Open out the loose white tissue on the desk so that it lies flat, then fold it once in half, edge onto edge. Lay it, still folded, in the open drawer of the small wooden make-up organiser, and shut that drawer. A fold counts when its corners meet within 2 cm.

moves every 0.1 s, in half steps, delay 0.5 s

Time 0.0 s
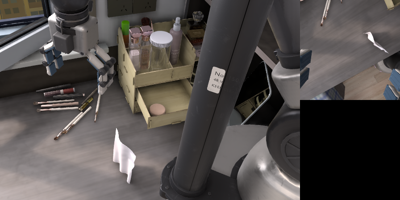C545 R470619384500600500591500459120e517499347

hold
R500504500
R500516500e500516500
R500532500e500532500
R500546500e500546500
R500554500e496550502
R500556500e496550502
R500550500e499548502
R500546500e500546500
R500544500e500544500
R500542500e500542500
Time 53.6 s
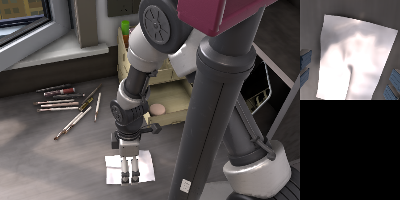C545 R498703383500600500514500401120e517561361

R501520498
R500518500
R500512500
R500506500500500500495
hold
R500496500500500500490
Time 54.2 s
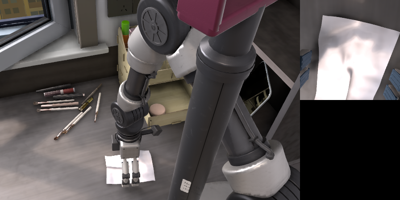C545 R498705383500600500514500401120e516563362

R500496500
R500498500500500500490
R500498500
R500496500500500500490
R500496500500500500490
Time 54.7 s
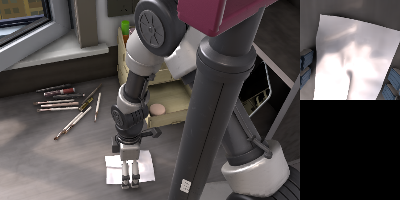C545 R498706382500600500514500401115e515565363

R500496500500500500490
R501498498500500500490
R500496500500500500490
R500496500500500500490
R502496501500500500490
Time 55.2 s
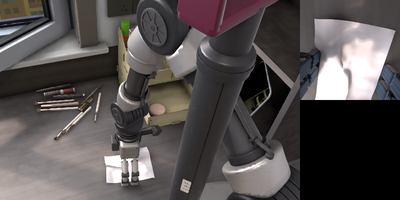C545 R498705383500600500514500401097e516563362

R500498500500500500490
R500498500
hold
R500500500
hold
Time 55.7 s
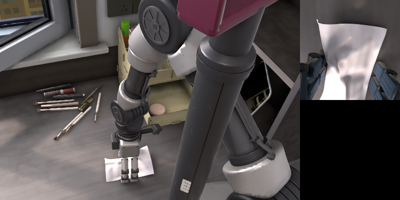C545 R498703383500600500514500401077e517562361

hold
R500498500500500500513
R500496500500500500525
R500496500
R500496500
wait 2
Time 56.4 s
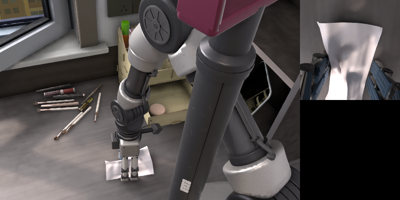C545 R498703383500600500514500401068e517561361

hold
hold
hold
R500498500500500500510
R502484501
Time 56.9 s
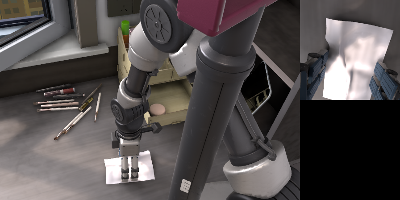C545 R498702383500600500514500401083e518561361

R504468500500500500511
R518452505
R533446507
R538450510
R532460509
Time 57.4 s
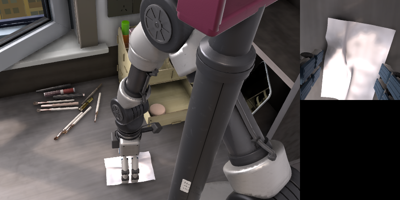C545 R498702383500600500514500401095e518561361

R517478506
hold
hold
hold
hold
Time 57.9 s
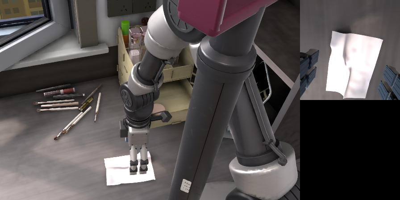C545 R505690384500600500514500401104e526552356

R503506502500500500488
R507512504500500500477
R509516508
R509516508500500500468
R509516508
R509516508500500500472
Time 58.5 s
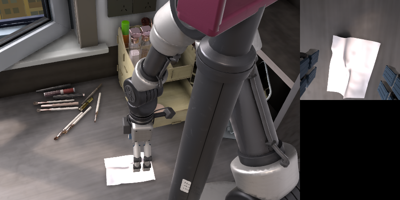C545 R506688385500600500514500401104e528551355

R509516508
R509516508500500500480
R508516505
R506518506
R505524503
